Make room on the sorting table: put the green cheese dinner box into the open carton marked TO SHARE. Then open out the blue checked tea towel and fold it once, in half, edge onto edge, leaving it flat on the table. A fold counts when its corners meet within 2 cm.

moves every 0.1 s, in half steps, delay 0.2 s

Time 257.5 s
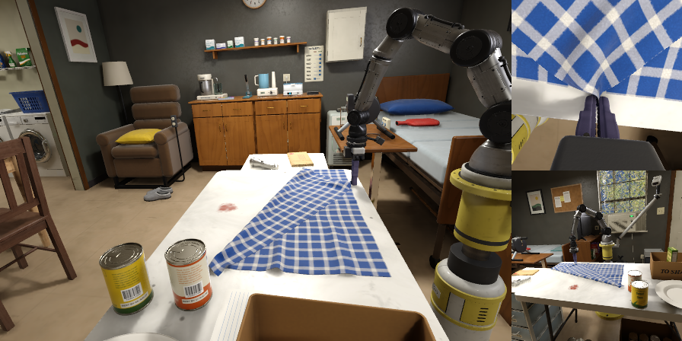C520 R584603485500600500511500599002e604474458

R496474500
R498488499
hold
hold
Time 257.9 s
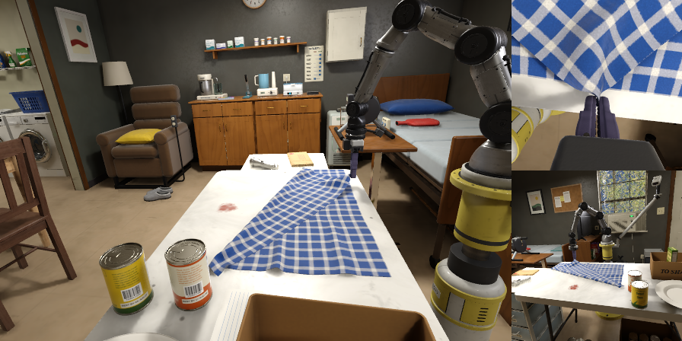C520 R583596485500600501511499599002e605470455

hold
R491474507499498502500
R478444513501498503500
R465424519503498503500
R454418526502498505500
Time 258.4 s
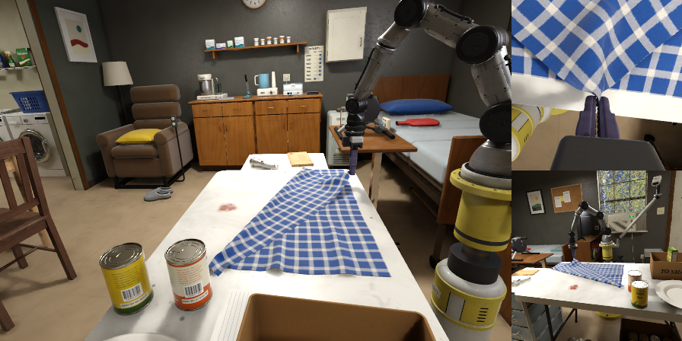C520 R581590486499600501511499599002e606468453

R441422534504498508500
R430430540505496508500
R421444546507496511500
R416454548509496512500
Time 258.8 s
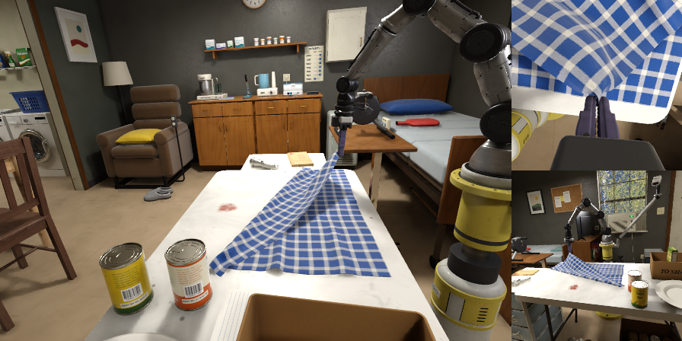C520 R568573493494600504508497600002e607463448

R411466550510496512500
R406478553512498515500
R405488555511498517500
R403492554511496517500
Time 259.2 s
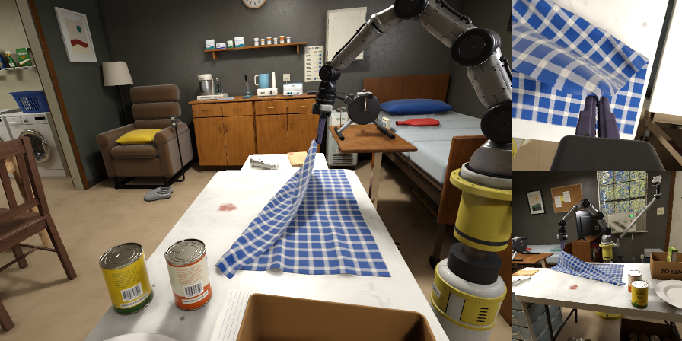C520 R549566504485598510507491599002e601467451

R405500557513496517500
R405510557515496518500
R405518555515496518500
R406524553515498518500
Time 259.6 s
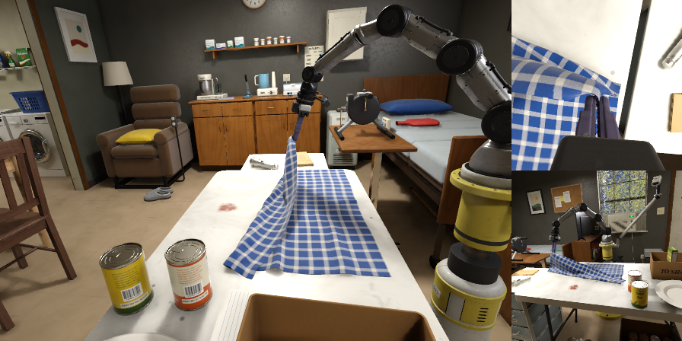C520 R528566516473594518506483598002e592477457

R409534552514498520500
R414544549514496520500
R419552547516496521500
R424558544516498521500
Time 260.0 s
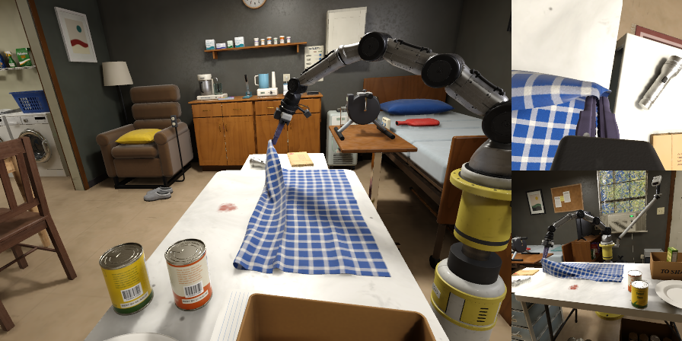C520 R508573527460588526506474596002e583493463

R440558535513498517500
R456554526512498515500
R467548520510500512500
R476548513507500509500
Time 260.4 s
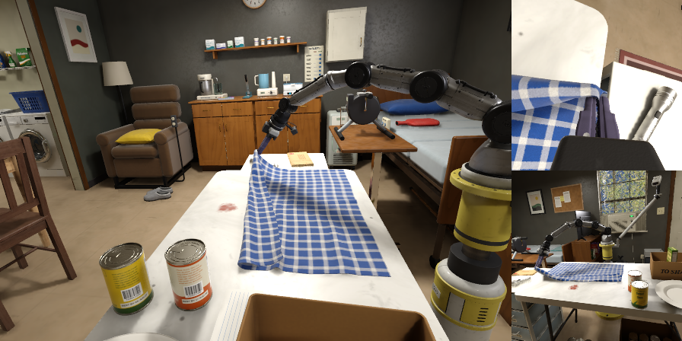C520 R495585535448579533508466594002e577510467

R481548510508500507500
R486548510507500509500
R486544510505498508500
R488538509504498506500
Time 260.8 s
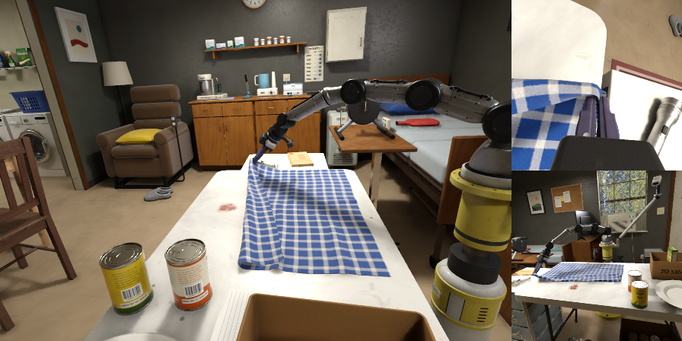C520 R490595537443573537511461592002e575521468

R492524504503500503500
hold
hold
hold
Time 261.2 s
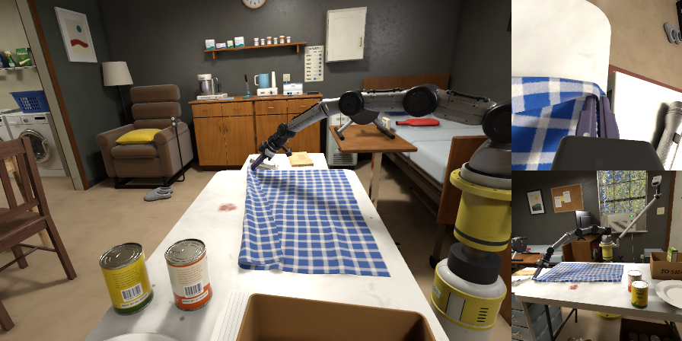C520 R488600539441571539511460591002e574527468

hold
hold
R490498505503500503500
R479494511506500507500
R474492512505500508500
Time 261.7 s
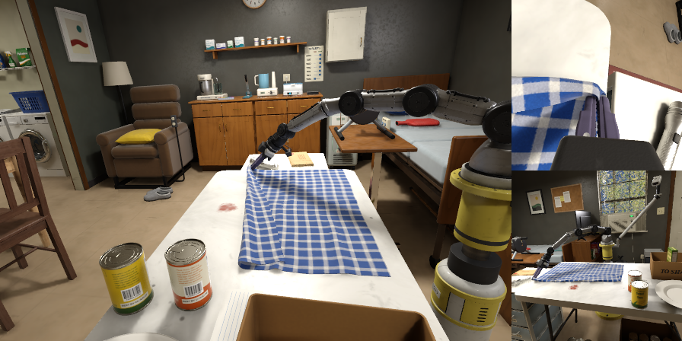C520 R488600539440570539512459591002e574528468

R477492511505500508526
hold
R495498502
hold
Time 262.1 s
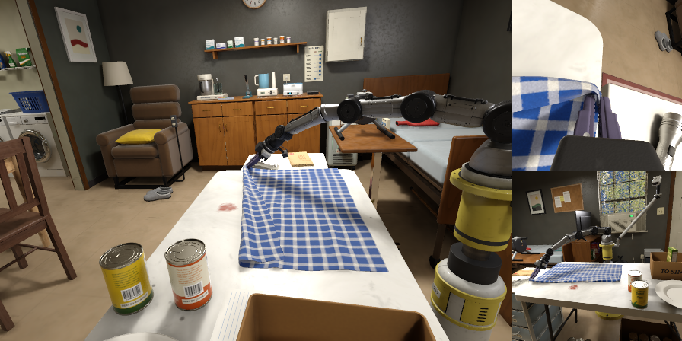C520 R484599541437566542514457589019e573533468

R501496498500500500509
R507474494494504498500
R512450485487508495508
R515440465484510492500
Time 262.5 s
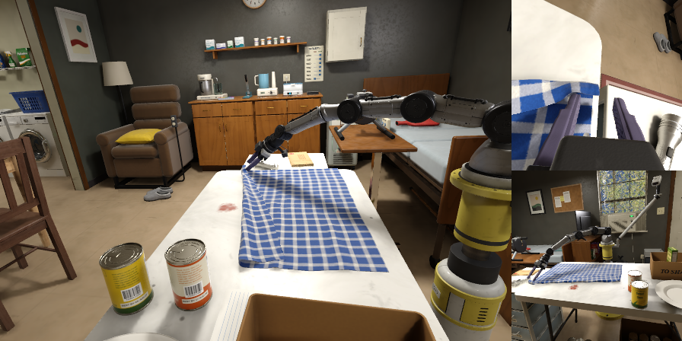C520 R484597540438567541514458590037e573530468

R517448442480512491500
R517466419481514489500
R516484399481514487504
R515494388481514487500
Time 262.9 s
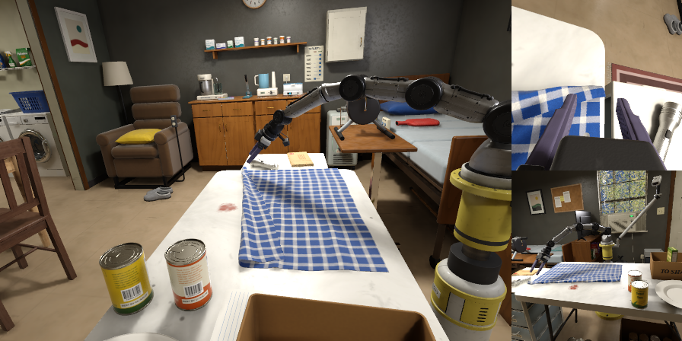C520 R487586529446576537520469593045e573510462

R515492390481514487500
R515492390481514487500
R515492390481514487504
R515494388481512487500
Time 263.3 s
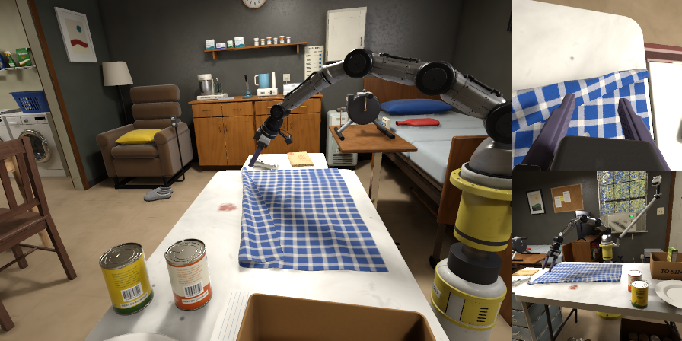C520 R491584505457585531527479594049e571496450

R514494388481512487500
R514498388481514487500
R513498390481514487503
R513500390483512489500
